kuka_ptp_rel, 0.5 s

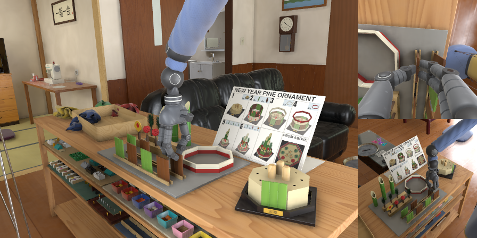R joints 78 42 -115 105 -60 -17 -26, 632 -240 98, 0 0 -100, -100 5 0, 2, tips 0 -12 176, 15 12 178, -15 12 178. Torso joints 932. Camera -20 -967 476, 66 71 -25, 73 -69 -4

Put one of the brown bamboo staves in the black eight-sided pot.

PTP_REL {A1 4.88, A2 3.62, A3 -0.28, A4 4.48, A5 -2.60, A6 2.37, A7 -2.50}
GRIP(0.0)
